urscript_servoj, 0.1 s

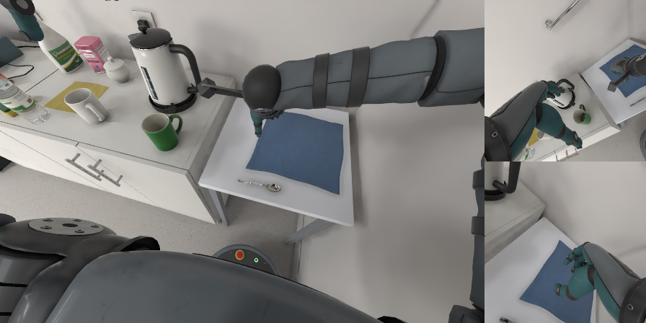R joints 114 6 -109 102 -111 75 -81, 452 61 162, 5 -4 -100, 100 3 5, 29, tips 15 16 124, 15 77 125, 6 44 74, -10 40 66, -21 39 60. L joints 18 125 31 104 124 -89 30, 313 275 437, 0 0 -100, -100 0 0, 96, tips 15 12 123, 21 -106 124, 4 -106 125, -13 -107 122, -28 -104 102. Torso joints 637. Camera 119 20 513, 50 14 -86, 27 -96 0
servoj([1.9876, 0.1028, -1.8988, 1.7798, -1.9304, 1.3068, -1.4189]) # right
rq_move(178) # right
set_thumb([0.015, 0.016, 0.124]) # right
set_index([0.015, 0.077, 0.125]) # right
set_middle([0.006, 0.044, 0.074]) # right
set_ring([-0.010, 0.040, 0.066]) # right
set_little([-0.021, 0.039, 0.060]) # right
servoj([0.3167, 2.1867, 0.5424, 1.8231, 2.1652, -1.5515, 0.5153]) # left
rq_move(0) # left
set_thumb([0.015, 0.012, 0.123]) # left
set_index([0.021, -0.106, 0.124]) # left
set_middle([0.004, -0.106, 0.125]) # left
set_ring([-0.013, -0.107, 0.122]) # left
set_little([-0.028, -0.104, 0.102]) # left
set_torso([0.637])

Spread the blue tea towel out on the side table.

servoj([1.9061, 0.0511, -1.9881, 1.8660, -2.0787, 1.3267, -1.1689]) # right
rq_move(174) # right
set_thumb([0.015, 0.015, 0.124]) # right
set_index([0.015, 0.078, 0.125]) # right
set_middle([0.006, 0.044, 0.075]) # right
set_ring([-0.010, 0.040, 0.065]) # right
set_little([-0.021, 0.039, 0.059]) # right
